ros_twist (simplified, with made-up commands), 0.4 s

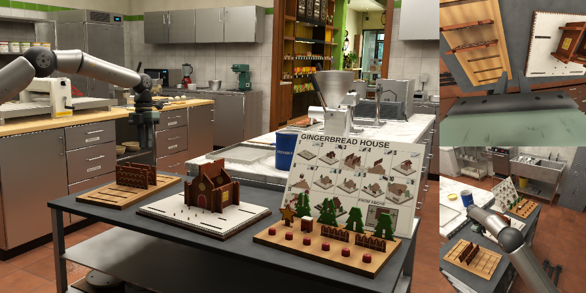R 639 -270 210, -10 -12 -99, 4 -99 11, 22. Base. Camera -553 -1304 525, 84 50 -20, 51 -86 1

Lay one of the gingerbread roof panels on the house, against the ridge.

twist: {linear: {x: -0.054, y: 0.150, z: -0.036}, angular: {x: -0.52, y: 0.52, z: 0.62}}
gripper: {position: 0.026}
cmd_vel: {linear: {x: 0.000, y: 0.000}, angular: {z: 0.000}}
